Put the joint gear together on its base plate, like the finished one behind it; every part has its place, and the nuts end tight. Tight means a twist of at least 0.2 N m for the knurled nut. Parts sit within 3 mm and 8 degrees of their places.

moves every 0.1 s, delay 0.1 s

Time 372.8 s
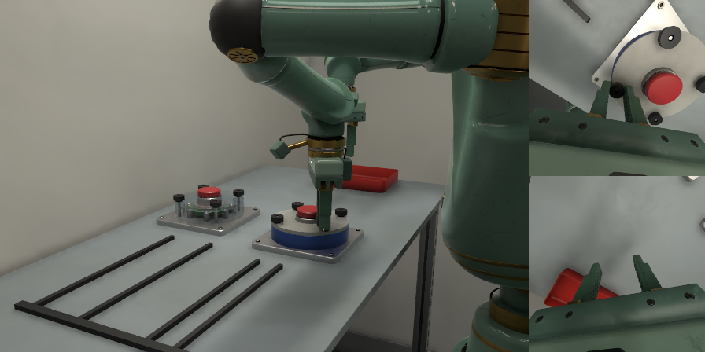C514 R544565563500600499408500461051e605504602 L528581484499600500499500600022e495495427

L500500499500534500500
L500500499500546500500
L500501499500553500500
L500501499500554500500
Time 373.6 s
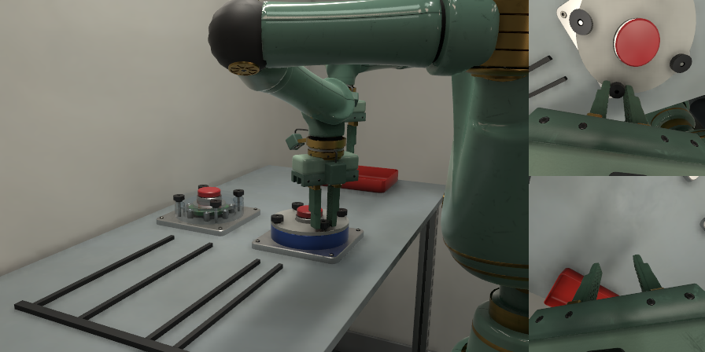C514 R544565563500600499408499461051e605504602 L528581483500600501597500522022e495499425

L500501499500555500500
L500501499500554500500
L499501499499555500500
L499501499499554500500
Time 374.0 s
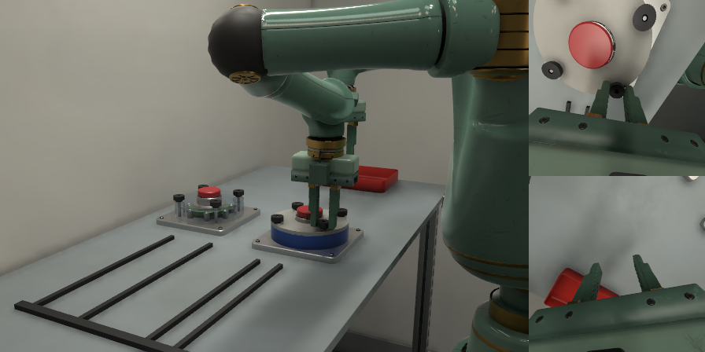C514 R544565563500600499408500461051e605504602 L527581483500600501583500444022e495502424

L499501499500554500500
L499501500500555500500
L499500500500555500500e500510497
L499500500500554500500
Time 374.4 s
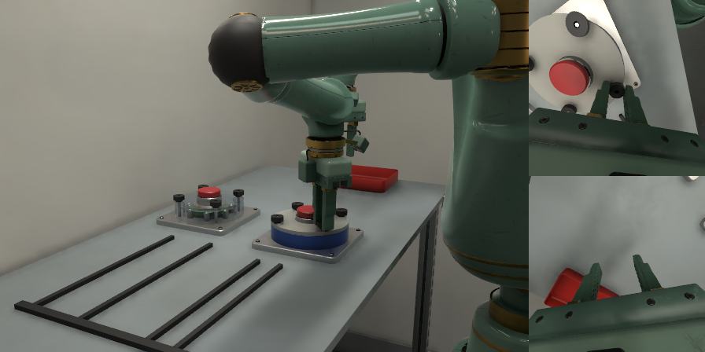C514 R544565563500600499408499461051e605504602 L527581484501600500517500402022e495505423

L499500500500554501500
L499500500500554501500
L499500500500555500500
L499500500500555500500
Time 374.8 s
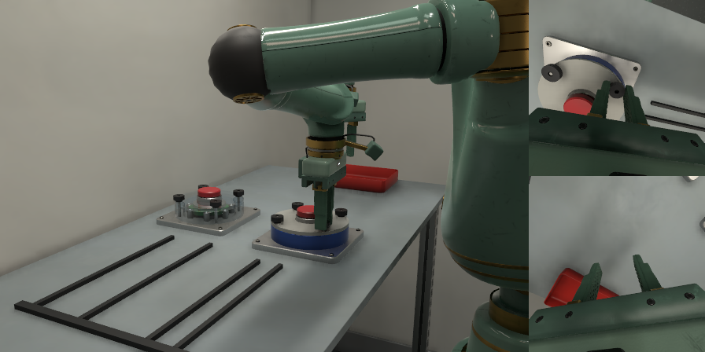C514 R544565563500600499408499461051e605504602 L527581484500600499441500419022e495508422

L499500500500554500500
L499500500500555500500
L499500500501554500500
L499501500501554500500
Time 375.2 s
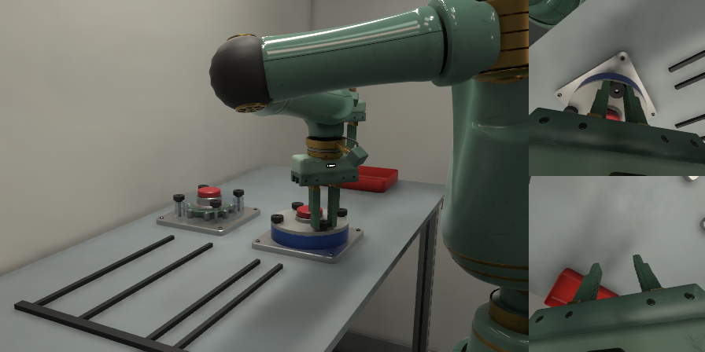C514 R544565563500600499408500461051e605504602 L527581484500600499401500487022e496511421

L500501500500549500500
L500501500500541500500
L500501500500527500500
L500501500500512500500
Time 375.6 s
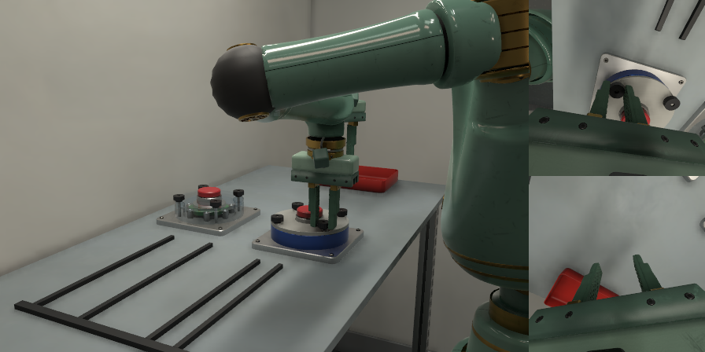C514 R544565563500600499408500461051e605504602 L528581484500600500414500551022e496513420

hold
L500501500500500500500
hold
L500501500500500500514
L500501500500500500509
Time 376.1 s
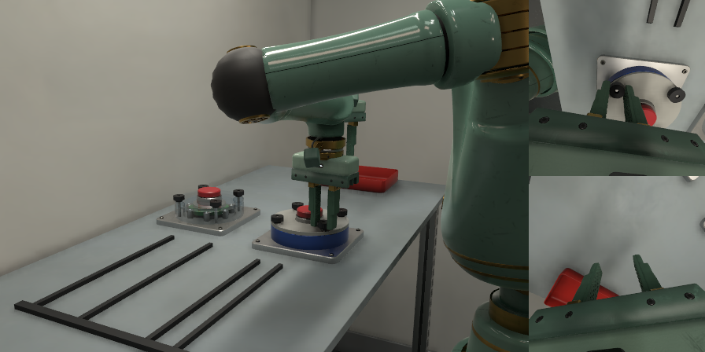C514 R544565563500600499408500461051e605504602 L528581484500600500417500556022e496513420

hold
hold
L501499500500492500500
L501499500500480500500
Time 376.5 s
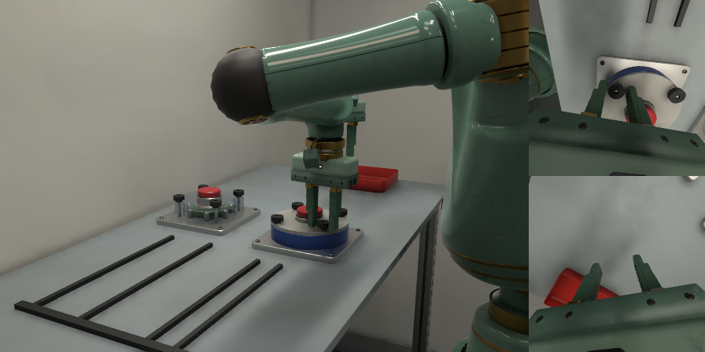C514 R544565563500600499408500461051e605504602 L528582484500600499417500555031e496513420

L501499500500466500500
L500500500500454500500
L500500499500448501500
L500499499500446501500
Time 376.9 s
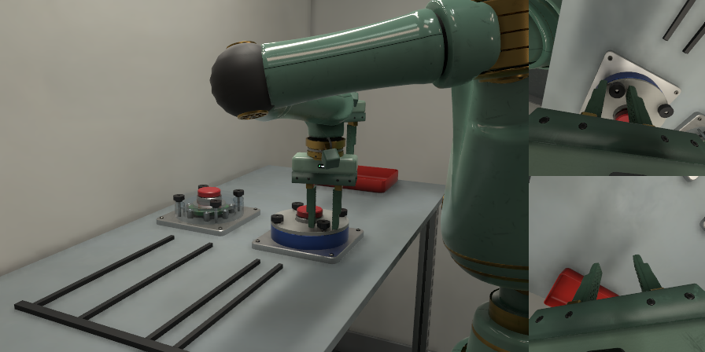C514 R544565563500600499408500461051e605504602 L527582484500600499400500504031e496511421

L500499499500446500500
L501500500500446500500
L500500500500446500500
L500500500500445500500
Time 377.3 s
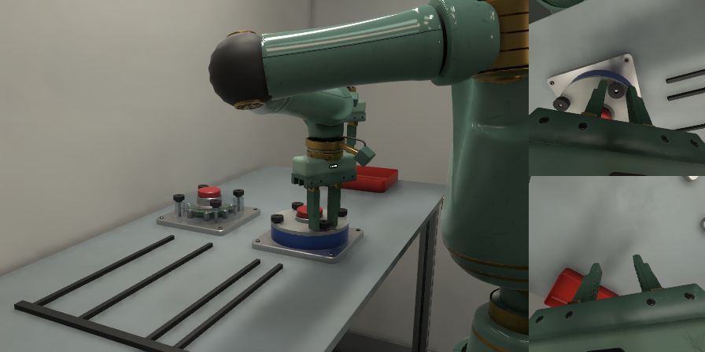C514 R544565563500600499408500461051e605504602 L527582484500600499428500431031e495508422

L500499500500445500500
L500499500500445500500
L501499499500445500500
L501499499500446501500
